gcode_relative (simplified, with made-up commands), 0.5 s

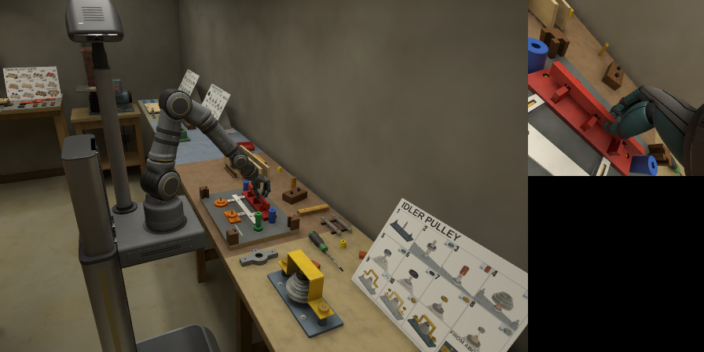R 456 61 80, -1 1 -100, 100 3 -1, 5, tips 12 28 104, 17 46 105, 4 46 106. Base. Camera -80 -1103 765, 39 82 -42, 91 -42 2

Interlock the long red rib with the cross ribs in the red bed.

G91 G1 X0.9 Y0.2 Z-5.6 A0.0 B0.0 C0.0 S0.0
